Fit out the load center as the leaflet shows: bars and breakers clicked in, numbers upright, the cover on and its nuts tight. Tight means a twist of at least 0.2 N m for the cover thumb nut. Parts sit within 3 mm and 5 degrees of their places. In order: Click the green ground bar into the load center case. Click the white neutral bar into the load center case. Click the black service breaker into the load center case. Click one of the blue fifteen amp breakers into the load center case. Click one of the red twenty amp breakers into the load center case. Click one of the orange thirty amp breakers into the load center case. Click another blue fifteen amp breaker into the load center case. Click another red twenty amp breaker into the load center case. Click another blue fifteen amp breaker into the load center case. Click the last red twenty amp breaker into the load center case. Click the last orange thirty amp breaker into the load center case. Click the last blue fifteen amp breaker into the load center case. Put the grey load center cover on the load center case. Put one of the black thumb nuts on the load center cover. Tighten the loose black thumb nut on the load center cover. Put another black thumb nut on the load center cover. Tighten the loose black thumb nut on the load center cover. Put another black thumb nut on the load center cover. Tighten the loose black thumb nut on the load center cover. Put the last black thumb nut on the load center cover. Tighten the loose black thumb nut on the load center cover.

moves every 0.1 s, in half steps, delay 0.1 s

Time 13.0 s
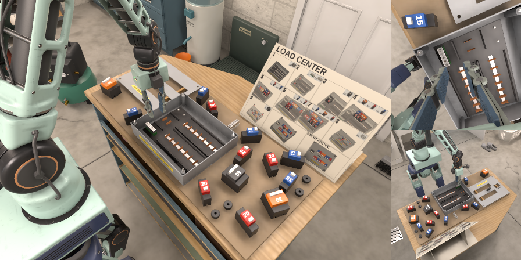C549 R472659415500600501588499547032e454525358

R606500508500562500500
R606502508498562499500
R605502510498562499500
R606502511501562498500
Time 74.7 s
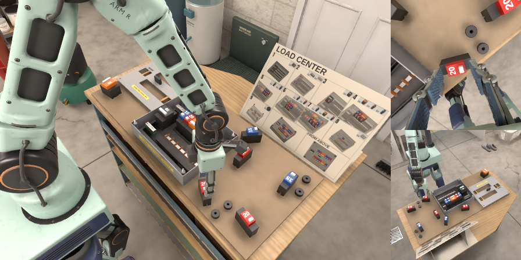C549 R508671349500600500522500402054e466525340

R500510500500500500473
R500502500
R500502500
hold
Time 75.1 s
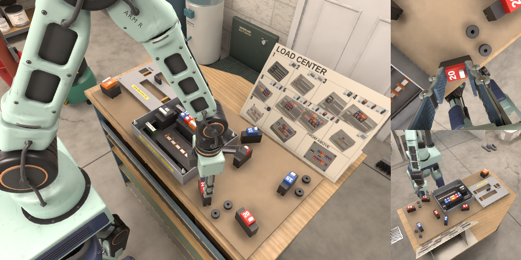C549 R508674349500600500522500402037e469527341

hold
R500484500
R500460500
R500430500
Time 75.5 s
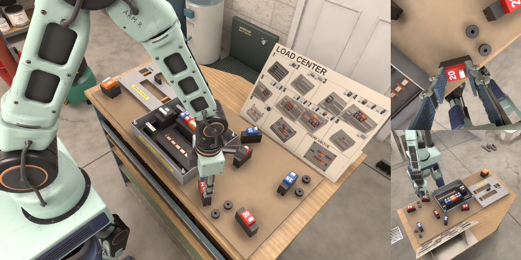C549 R508672349500600500522500402037e465525340

R501412503500502500500
R505408516500516500500
R509418536500534500500
R513450558499548502500
